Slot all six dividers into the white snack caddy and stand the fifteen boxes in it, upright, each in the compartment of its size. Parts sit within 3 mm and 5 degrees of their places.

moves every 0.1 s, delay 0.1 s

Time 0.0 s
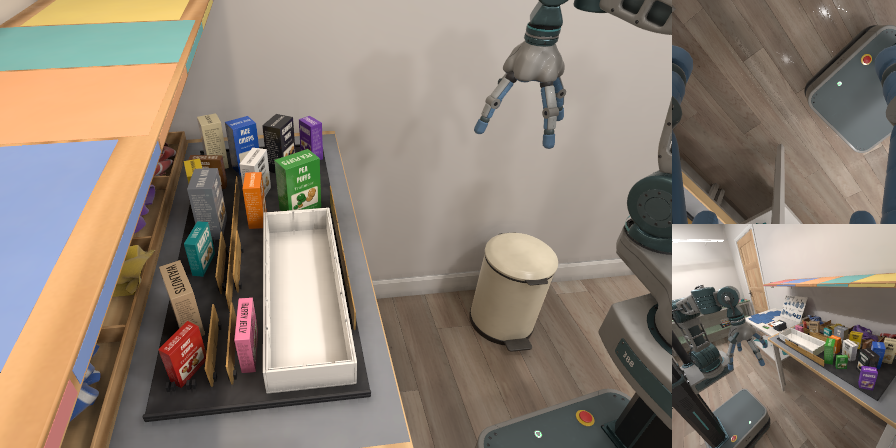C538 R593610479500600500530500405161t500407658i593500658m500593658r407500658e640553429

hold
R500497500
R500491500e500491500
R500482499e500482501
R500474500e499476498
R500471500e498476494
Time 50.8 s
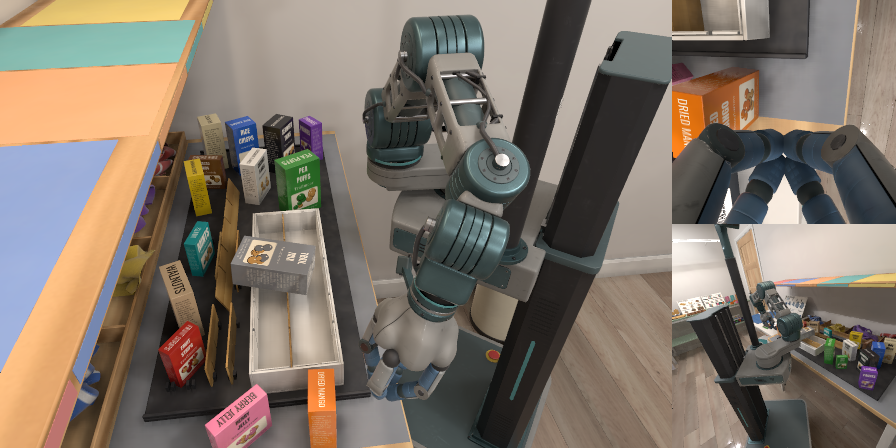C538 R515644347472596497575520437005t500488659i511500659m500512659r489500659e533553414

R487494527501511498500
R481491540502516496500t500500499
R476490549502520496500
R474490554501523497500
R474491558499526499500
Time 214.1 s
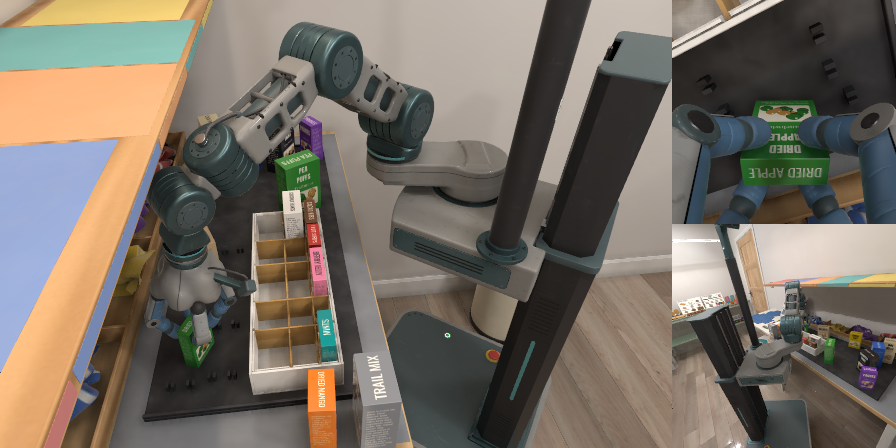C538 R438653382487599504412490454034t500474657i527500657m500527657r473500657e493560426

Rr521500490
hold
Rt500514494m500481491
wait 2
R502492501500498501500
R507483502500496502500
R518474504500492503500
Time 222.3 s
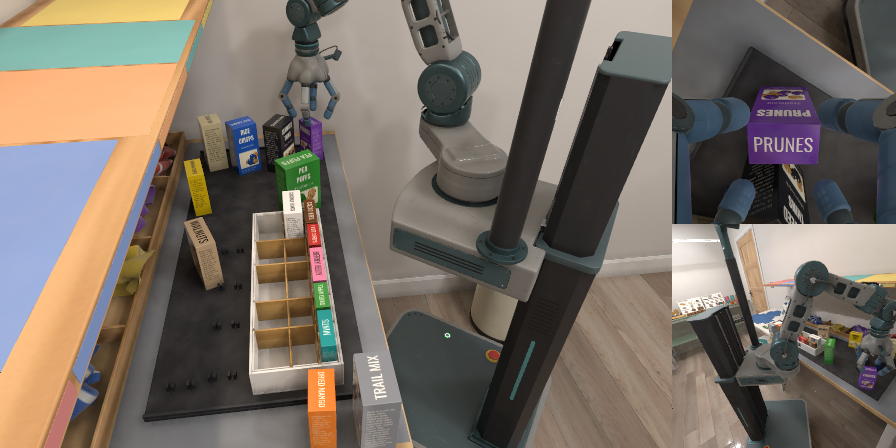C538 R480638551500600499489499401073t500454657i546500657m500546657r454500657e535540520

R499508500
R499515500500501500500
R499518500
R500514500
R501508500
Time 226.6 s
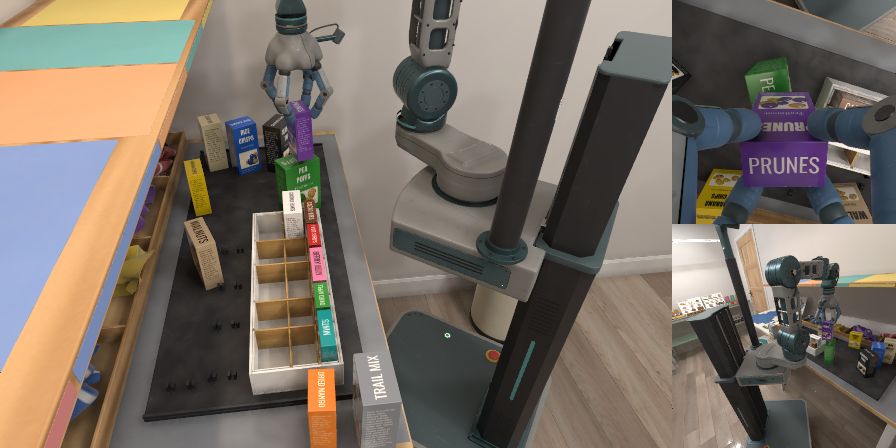C538 R478606482501600501463502407052t500464656i536500657m500536657r464500657e547533499

R501507428500509499500
R501508428500509499500
R502509428500509499500
R503510428499508500500
R503511428499507500500
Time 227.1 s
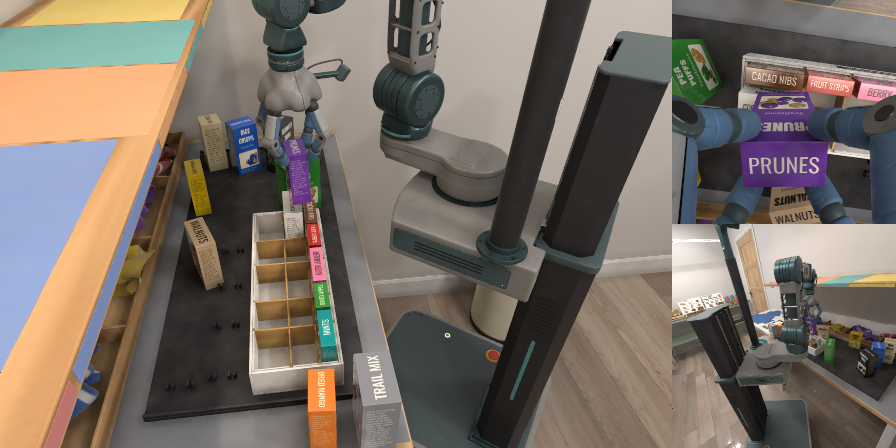C538 R479610442502600503447503415052t500464656i536500657m500536657r464500657e532533486

R503511429499506500500
R503512429499505501500
R504512430499504501500
R505512435498503501500
R505512443498503501500
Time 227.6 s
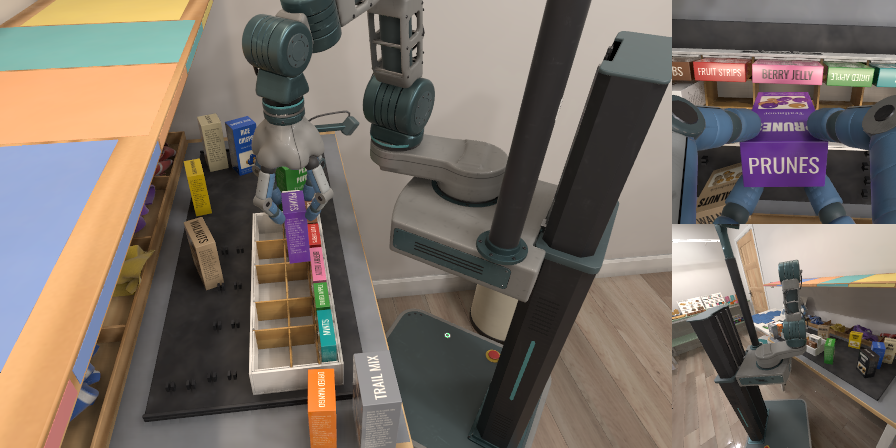C538 R480615410501600503440503420052t500464656i536500657m500536657r464500657e521535468

R504510458
R503507471499501501500
R501504485
hold
hold
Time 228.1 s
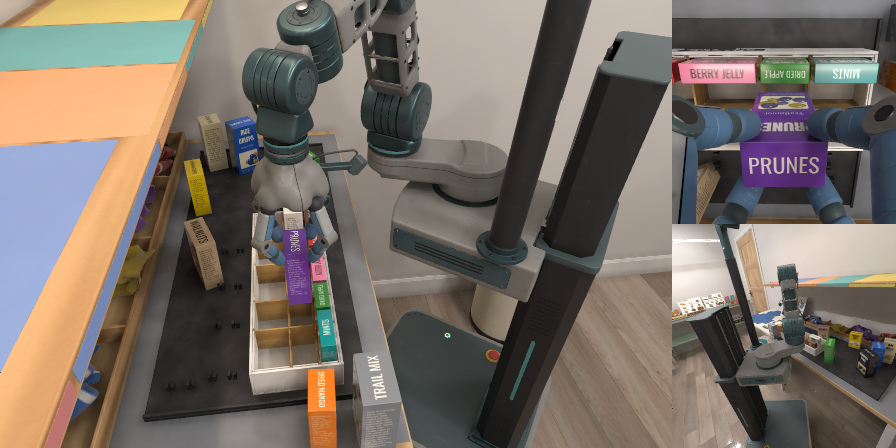C538 R482619393500600501438501421052t500464656i536500657m500536657r464500657e516537453

hold
R501507501498500501500
R501515501
R501520501
R500521500
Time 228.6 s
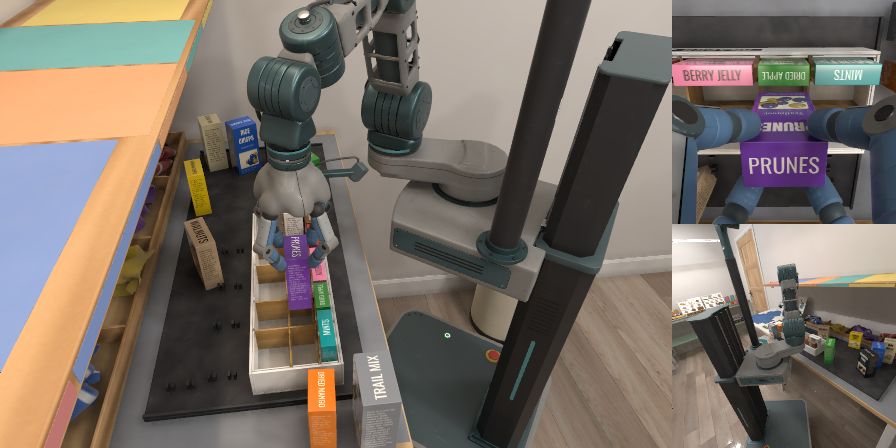C538 R482624393499600499438499421052t500464656i536500657m500536657r464500657e516537453

R500520500
R500517501
R501518501
R501520500t500511497i481499493m499480493r520499493
R500524500i481499493m499480493r520499493e495509495
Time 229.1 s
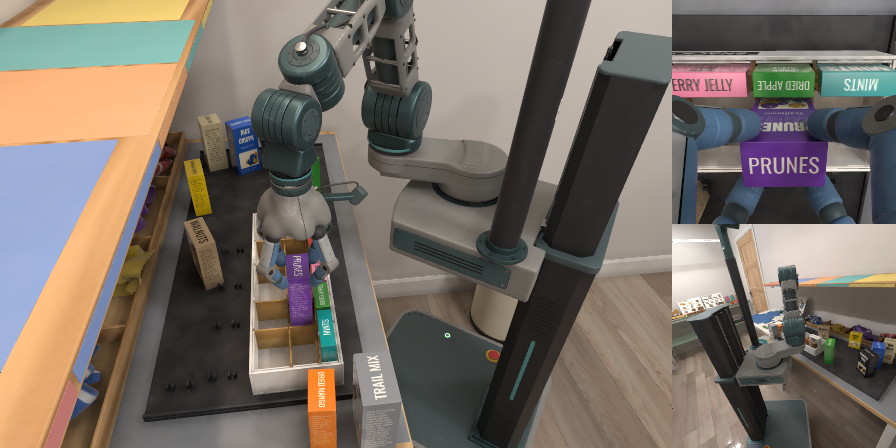C538 R482635393499600499438499421052t500464656i536500657m500536657r464500657e515539451

R500525500i481499493m499480493r520499493e495509494
R500520501i481499493m499481493r520499493
R500513500499500500500i481499493m499481493r520499493
R500507500i481499493m499481493r520499493
Ri481499493m499481493r520499493
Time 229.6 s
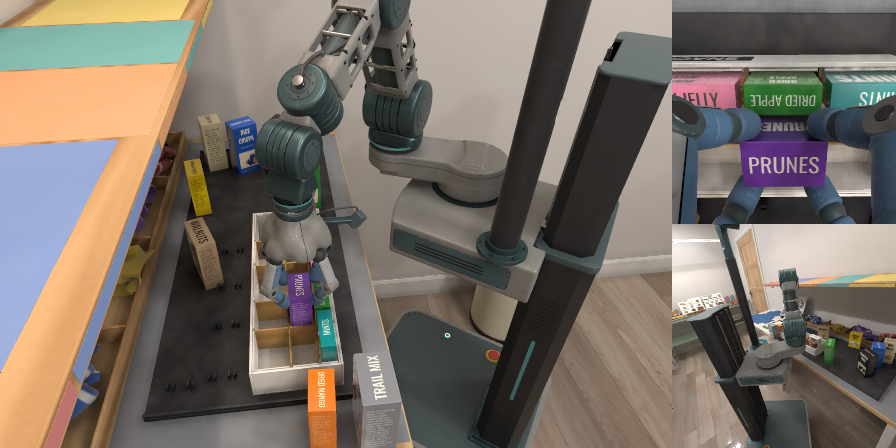C538 R482644393499600499438499421052t500464656i536500656m500535657r464500657e513542448

Ri481498493m499481493r520498493
Ri481498493m499481493r520498493
Ri481498493m499481493r520498493
Rt500506499i490499497m499490497r510499497
R500499500t500501500i501500500m500501500r500500499
Rt500498500i502500500m500502500r498500500
Rt500496500i504500500m500504500r496500500
Rt500492500i507500500m500508500r493500500
Rt500491500i508500500m500509500r492500500
Rr493500500
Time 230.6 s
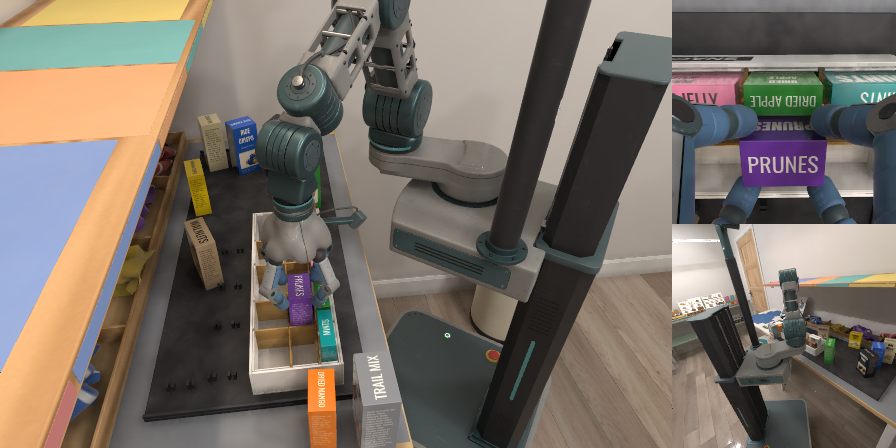C538 R482644393499600499438499421062t500460657i540500657m500540657r460500657e513542448

R500498500t500495500i505500500m500505500r495500500
R500491500
R500482500
R501478495500501498500
R501479488501501496500t500500501
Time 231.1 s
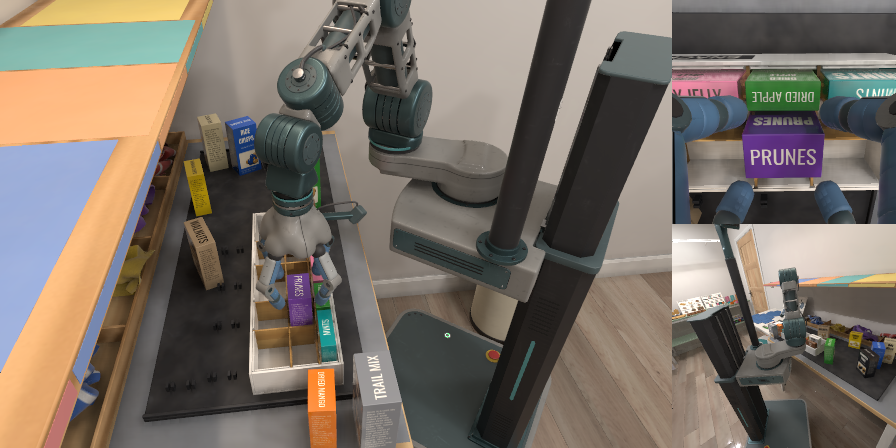C538 R482640393499600499438498421077t500452657i548500657m500548657r452500657e514541450

R503486474501501493500i500500501
R504493462501502492500
R506501454502502491500
R507505449502503492500
R508509448501503493500
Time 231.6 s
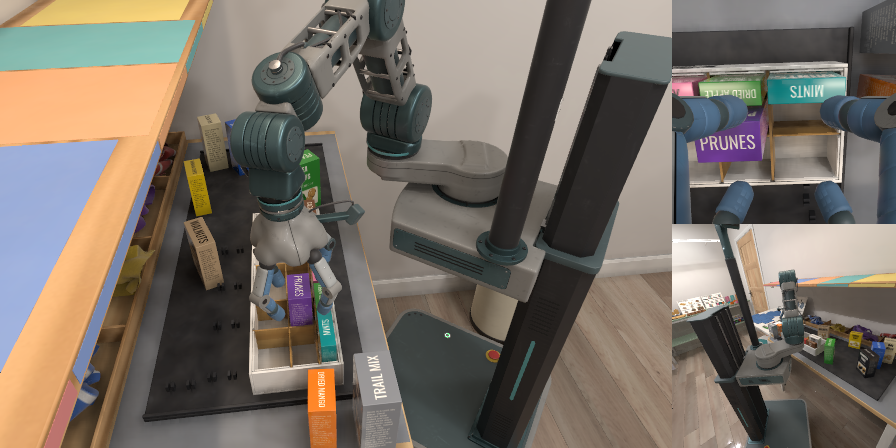C538 R484634376512599501436509424078t500452658i548500658m500548657r452500657e506547433

R509510449500502494500
R509511452500502494500
R508510456500501495500
R506509465499501496500
R505506477
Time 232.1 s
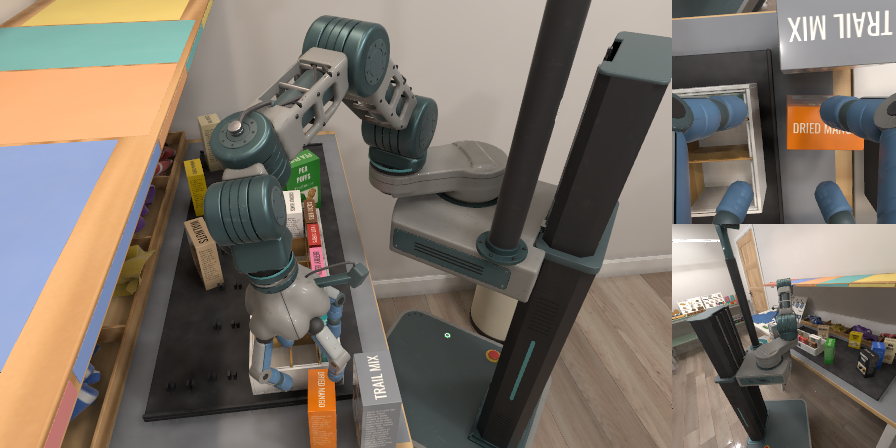C538 R488638353522598502435516426078t500452658i548500658m500548657r452500657e501555413

R503502489
R501500496
hold
hold
R500500501500500499500
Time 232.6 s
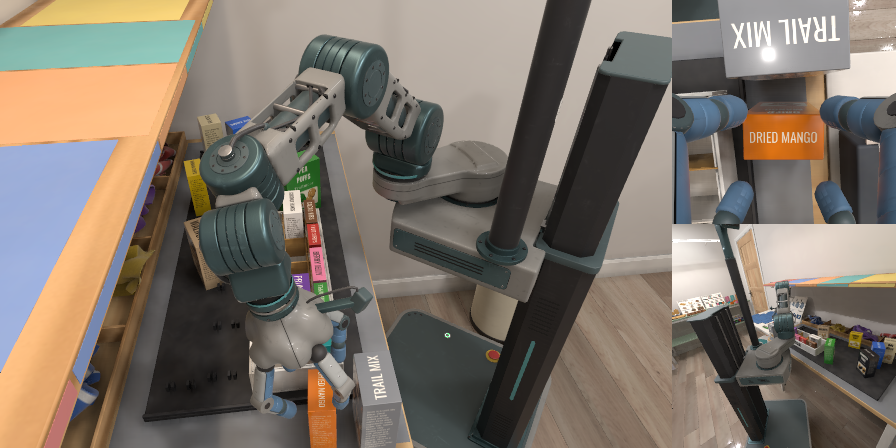C538 R490640347523597501434517426078t500452658i548500658m500548657r452500657e501558407

hold
R500500500
hold
R501503500
R502509501
R504513501
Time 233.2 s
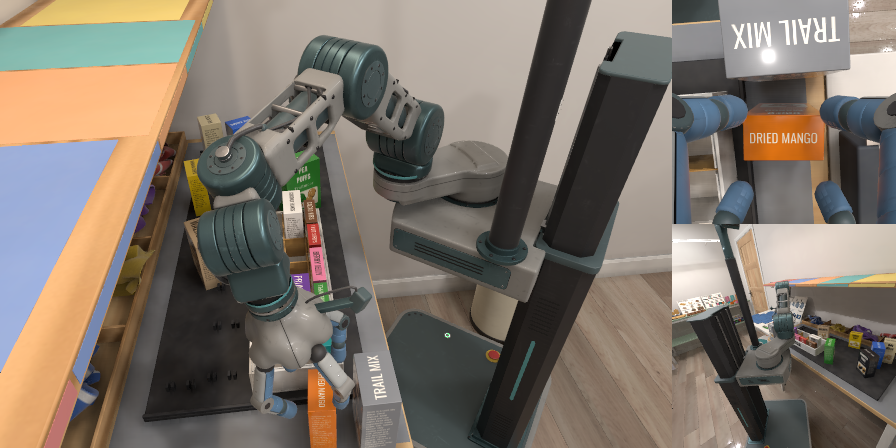C538 R490640347524597501435517426078t500452658i548500658m500548657r452500657e501559407

R504515500
R504515500
R503513500
R502508501
R501503500
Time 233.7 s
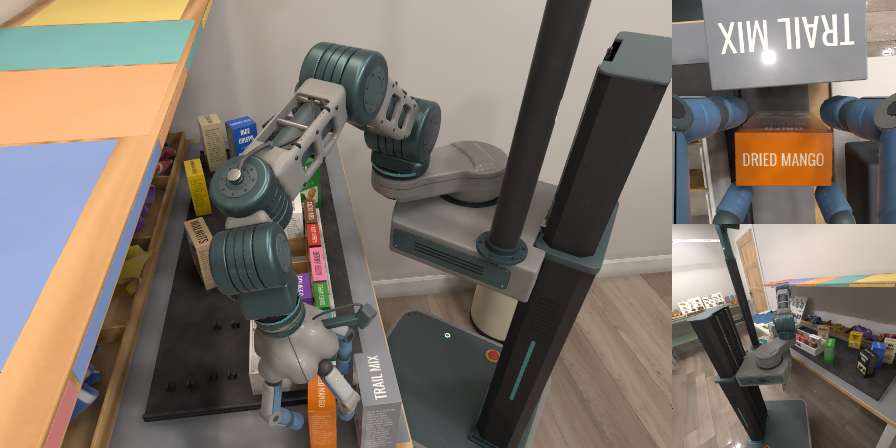C538 R492648347524597502435518426078t500452658i548500658m500548657r452500657e501561407

hold
hold
hold
Rt500506500i494500500m500496501r504500501
hold
Rm500495500r504500500
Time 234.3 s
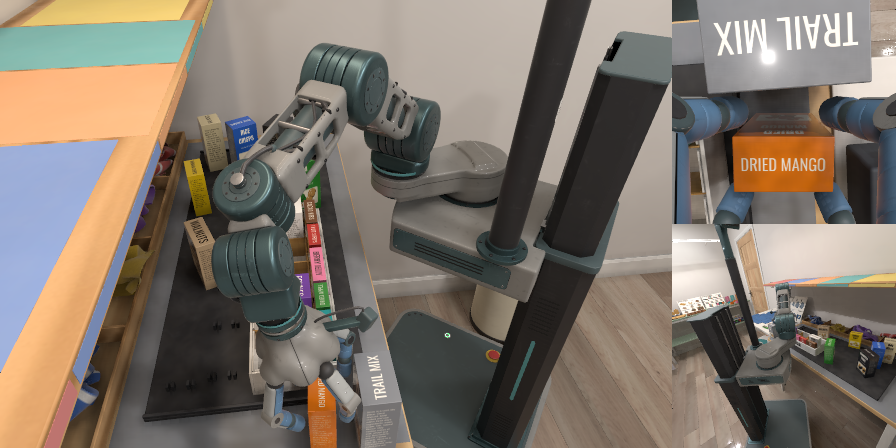C538 R492649347524597501435517426071t500456658i544500658m500546658r454500658e501561407

Rt500506500i494500500m500494500r505500500
Rt500506500i494500500m500494500r506500500
Rt500506500i494500500m500495500
Rt500501500i494500500m500499500r505500500
Rt500504498i494500498m500494498r506500498
Rt500509496i486500495m500485495r514500495
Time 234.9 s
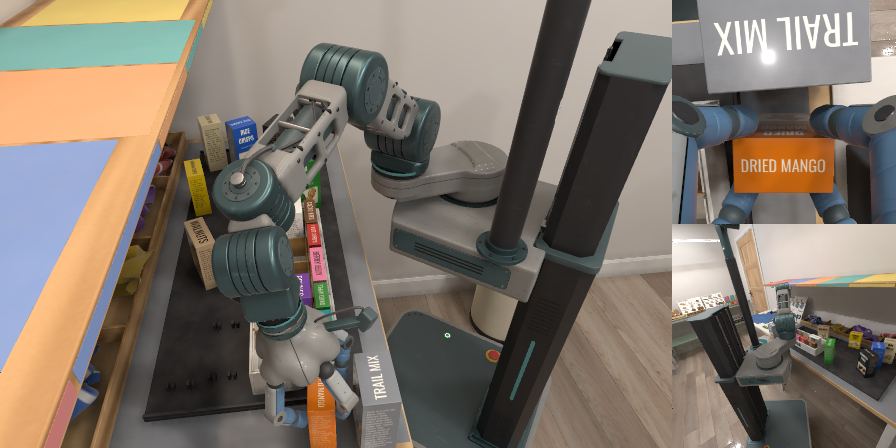C538 R492649347524597501434517426060t500462658i538500658m500541658r459500658e501561407

Rt500515495i479500492m500477492r522500492
Rt500514495i479500492m500477492r522500492
Rt500513496
hold
hold
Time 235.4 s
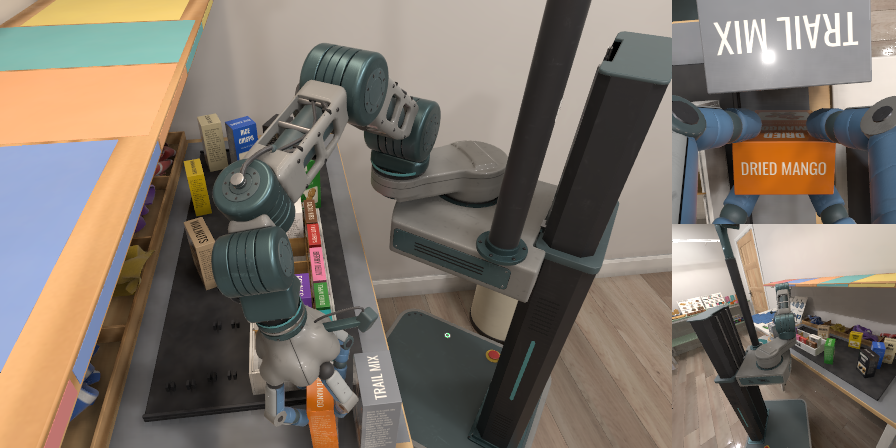C538 R492649347524597501434517426055t500465656i535500657m500538657r462500657e501561407

R499490502499499501500
R497478505497497502500
R494465511495495504500
R490458518495494505500
R488455526496494506500
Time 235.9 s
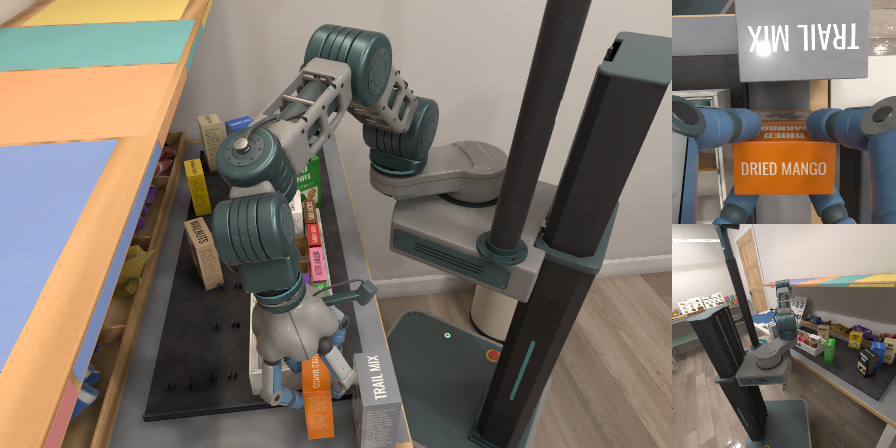C538 R489636351519598497438509422054t500465656i535500657m500538657r462500657e503554415

R488458532498495505500
R489462537500498504500
R490466541501499503500
R491471545502500503500
R491475547503501502500
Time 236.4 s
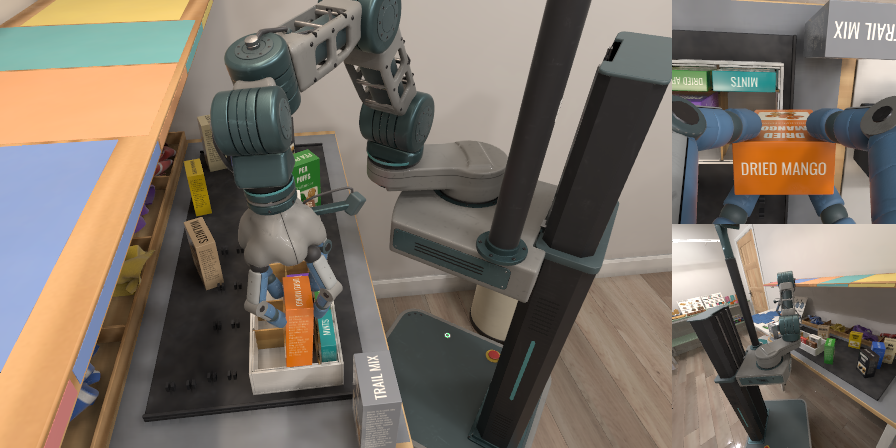C538 R483617370511599496441504419054t500465656i535500657m500538657r462500657e508543435

R492481549504502501500e505491537
R492487551504502500500
R492494554503502499500
R492500554503502498500
R492506552503502498500
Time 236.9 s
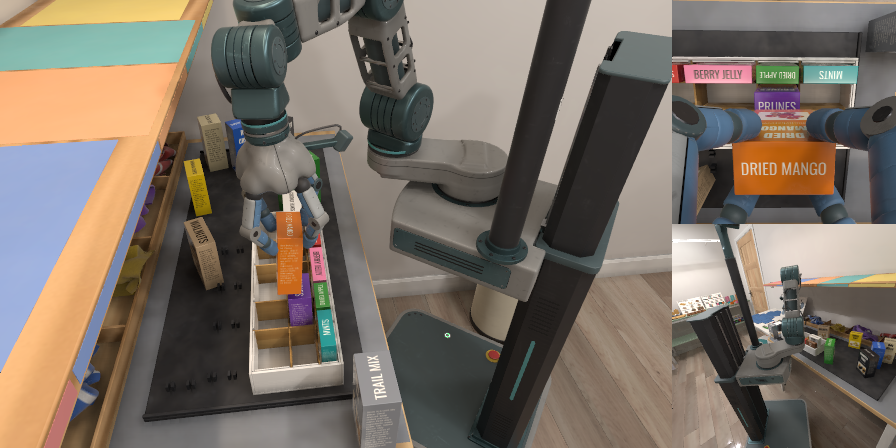C538 R479611397511599501439507421054t500465656i535500657m500538657r462500657e511538455

R492510552502501497500
R493516551501501497500
R494520549501501497500
R496523546500500497500t500511496i481501492m499479492r521501492
R497523541499499497500i481501492m499479492r521501492
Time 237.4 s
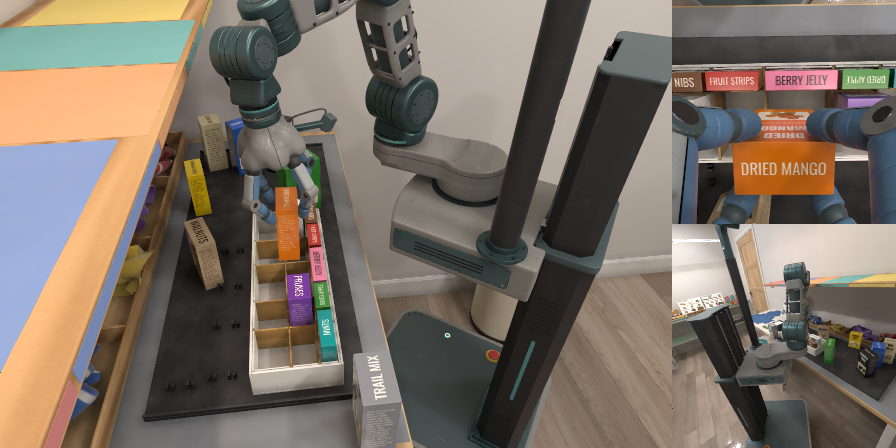C538 R476620423516599502438512422054t500465656i535500657m500538657r462500657e514537470

R498519532500499498500i481501492m499479492r521501492
R499513522500499499500t500511497i481501493m499479492r521501492
R500506510i481501493m499479492r521501492
Ri481501493m498479492r521501492
Ri481501493m498479492r521501492
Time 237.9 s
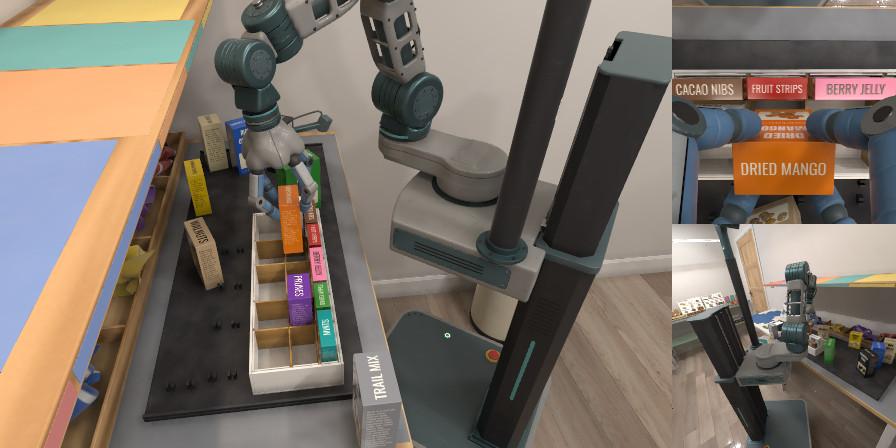C538 R476626433518598501439512421054t500465656i535500657m500538657r462500657e515537475

Ri481501493m498479492r521501492
Ri481501493m498479492r521501492
R501502502i481501493m498479492r521501492
R503507504501500500500i481501493m498479492r521501492
R504512505i481502493m498479492r521502492
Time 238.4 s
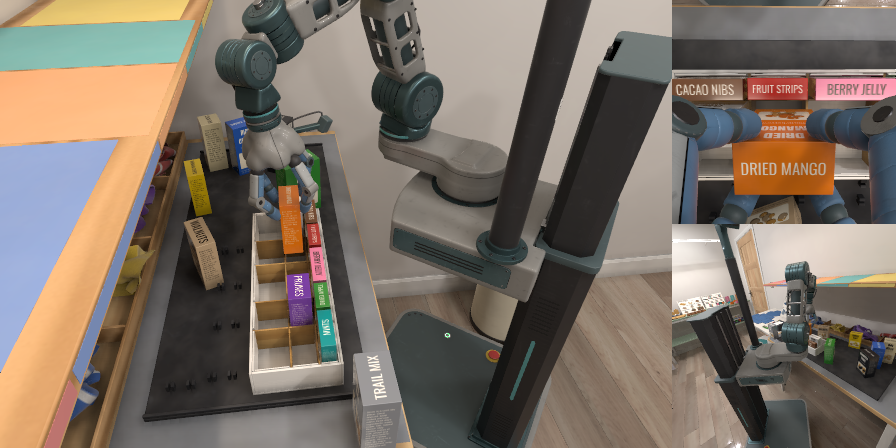C538 R476627433518598501439512421054t500465656i535500657m500538657r462500657e515537475

R503514504i481502493m498479492r521502492
R501515502500500501500i481502493m498479492r521502492
R500518501i481502493m498479492r521502492
R500522500i481502493m498479492r521502492
R500527500i481502493m498479492r521502492
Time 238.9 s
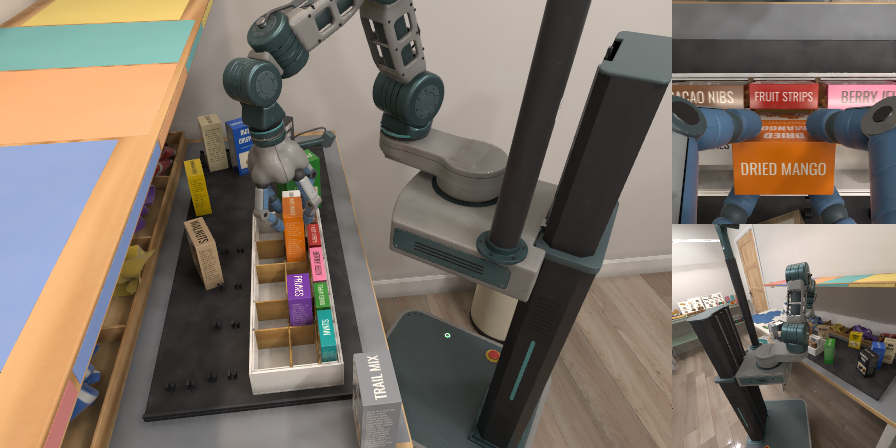C538 R477637434518598502439513421054t500465656i535500657m500538657r462500657e514539474

R500525500i481502493m498479492r521502492
R500519500i481502493m498479492r521502492
R500511500i481502493m498479492r521502492
Ri481502493m498479492r521502492
Ri481502493m498479492r521502492
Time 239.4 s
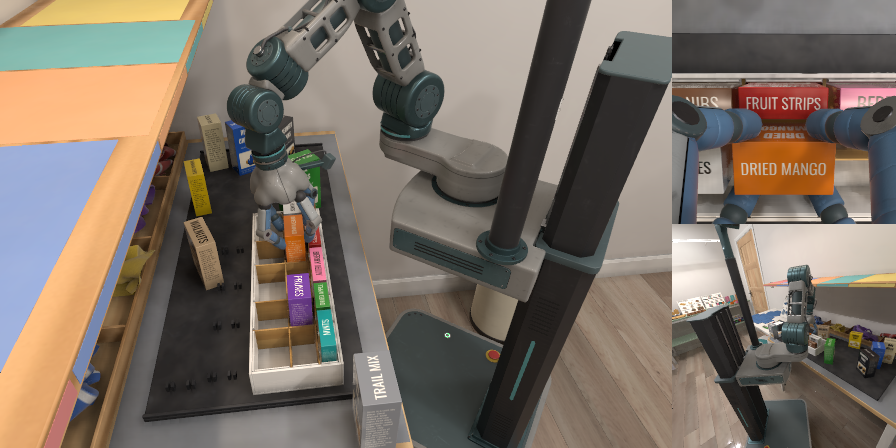C538 R477646434518598502439513421054t500465656i535500657m500538657r462500657e511541471

Ri481502493m498479492r521502492
Ri481502493m497479492r521502492
Rt500508498i486502495m498484495r516502495
Rt500503500i495501499m499494499r505501499
R500499500t500499500i501500500m500501500r499500500
Rt500497500i503500500m500503500r497500500
Rt500495500i505500500m500505500r495500500
Rt500489500i511500500m500509500r491500500
Rt500489500i512500500m500510500r490500500
Rt500493500i508500500m500505500r496500500
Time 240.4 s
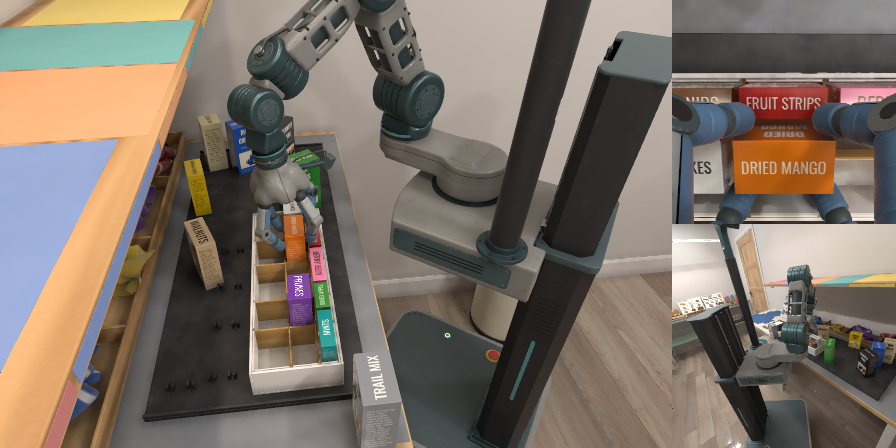C538 R477645434518598502439513421074t500454657i545500657m500547657r453500657e511541471

Rt500499500i502500500m500501500
R500495500m500498500
R498487500
R496480499
R495476499500502500500
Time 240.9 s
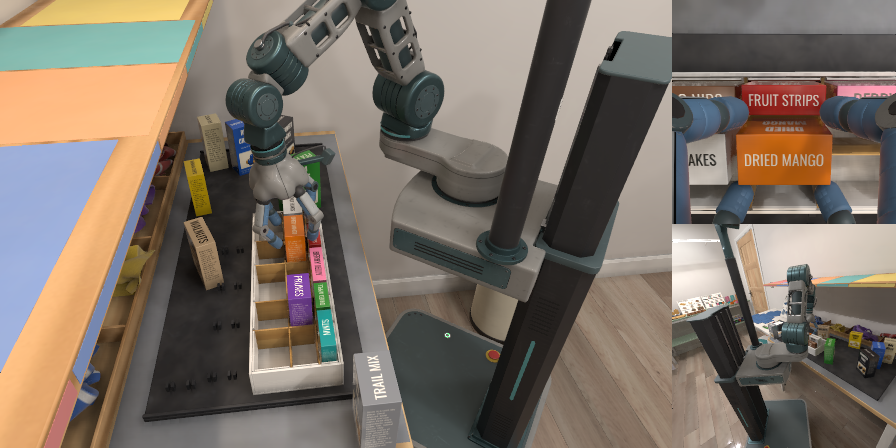C538 R476642434517598502439512421076t500453657i547500657m500547657r452500657e512540472

R491477499500509503500
R484481498499519507500
R477488497498526510500
R471494497498530511500
R466497496497531511500
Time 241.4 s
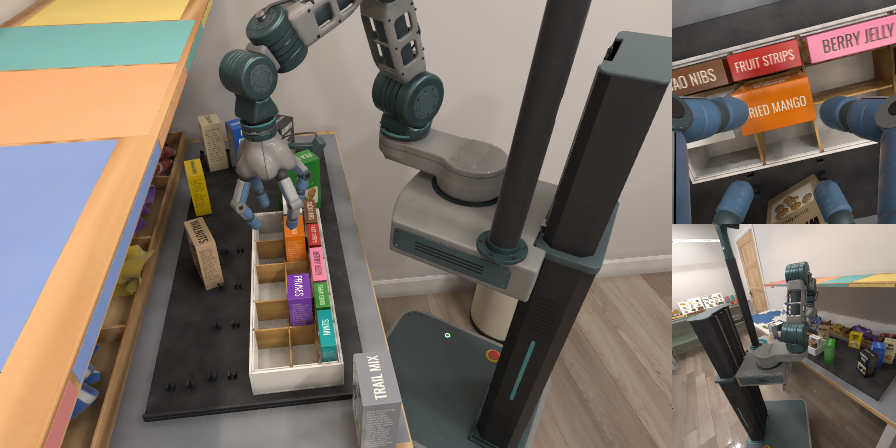C538 R466632433505600496415502447075t500453657i547500657m500547657r452500657e515538475

R463500495496531511500
R461502495494531512500
R459503495494530513500
R459504496493529513500
R459505495493529513500
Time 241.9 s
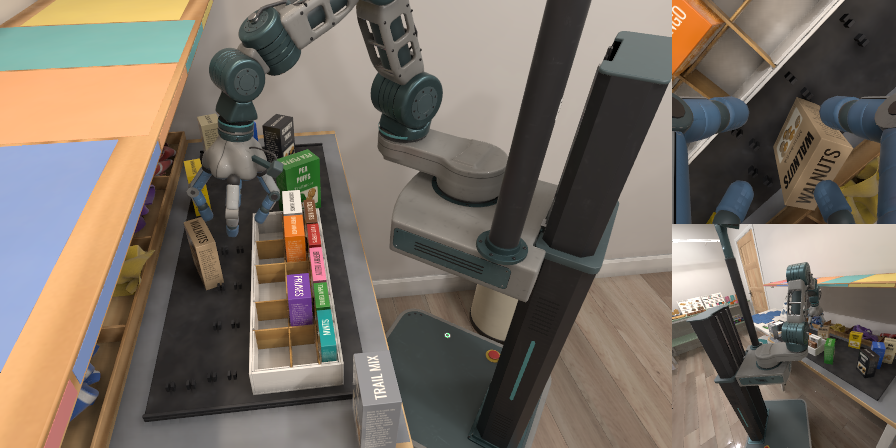C538 R447633430483598491402483494075t500453657i547500657m500547657r452500657e513538473

R465504495493525512500e493507494
R473503496494518510500
R484501499496511507500
R493501499
hold
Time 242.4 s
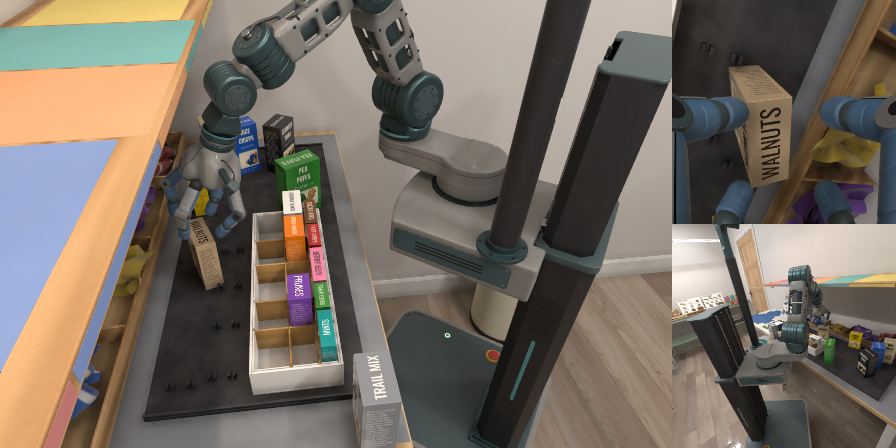C538 R433635429465593491410469530075t500453657i547500657m500547657r452500657e509541470

hold
hold
R500508500500500498500
R499517500500500495500
R498522500501500490500
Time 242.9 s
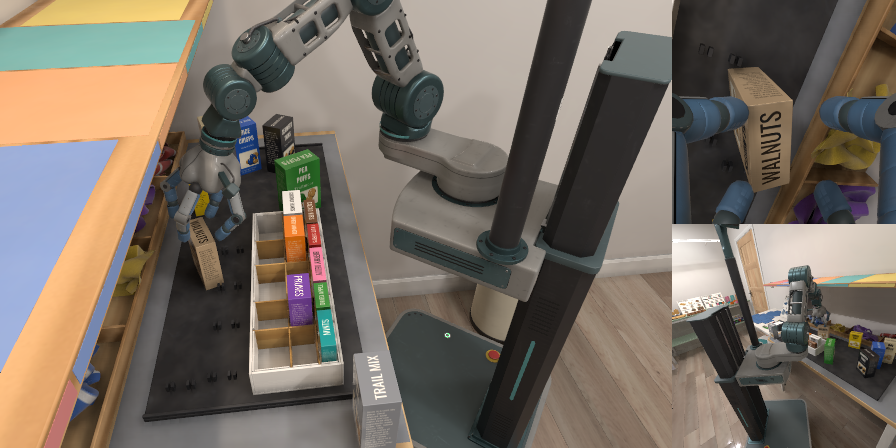C538 R433637429466594491409470530075t500453657i547500657m500547657r452500657e509541470

R499521500502500486500
R499518500502500486500
R499515500501500488500
R499508500501500493500
hold
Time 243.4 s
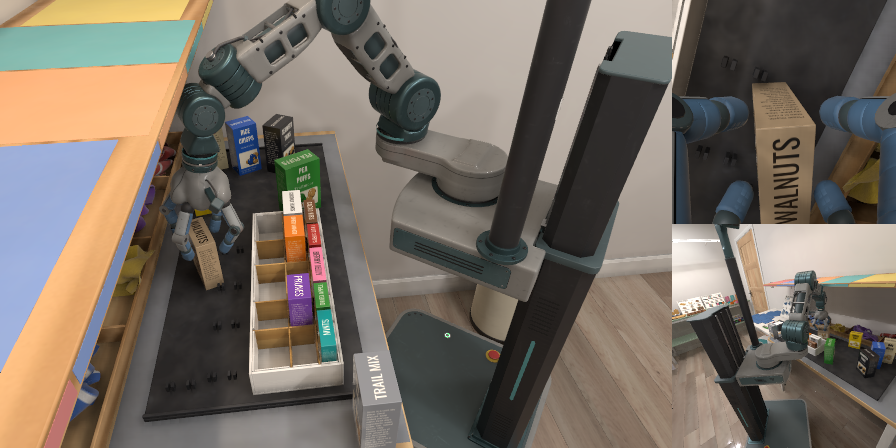C538 R432647429488599494405490529075t500453657i547500657m500547657r452500657e496548465

R501500500
hold
hold
Rt500504500i495500500m500495500r505500500
R500499500
Rt500504500
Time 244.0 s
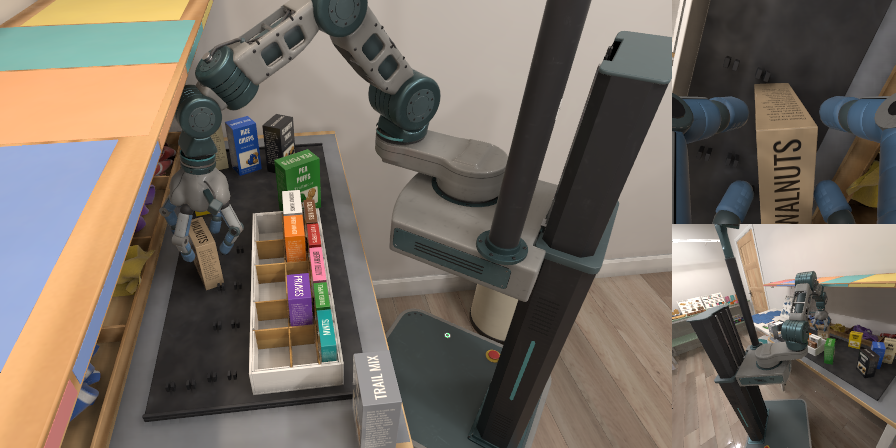C538 R433647429488599494405490529072t500455657i545500657m500545657r454500657e496548465

Rt500504500i496500500m500495500r504500500
Rt500504500i496500500m500495500r504500500
Rt500504500i496500500r504500500
Rt500504500i496500500m500495500r504500500
Rt500499500i496500500m500501500r504500500
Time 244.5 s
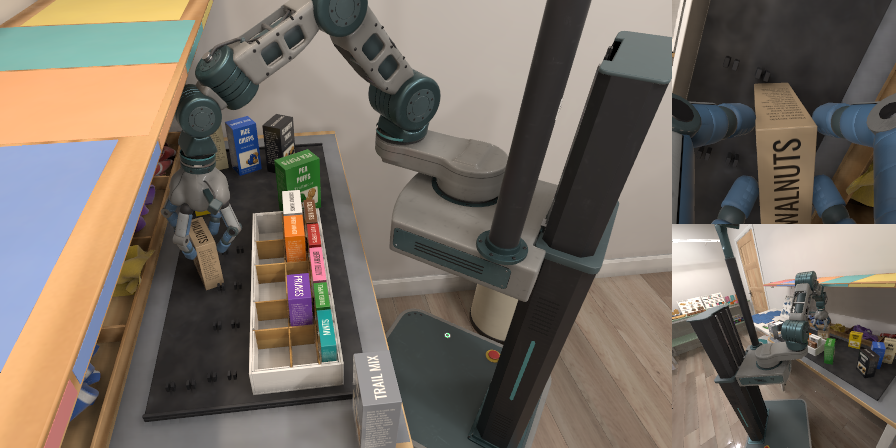C538 R433647429488599494405490529060t500460657i540500657m500539657r460500657e496548465

Rt500499500i499500500m500499500r501500500
Rt500505499i492500498m500491498r508500498
Rt500512497i484500495m500482495r516500495
Rt500515495i478500492m500477492r522500492
Rm500479492
Rt500512496
Ri481500493
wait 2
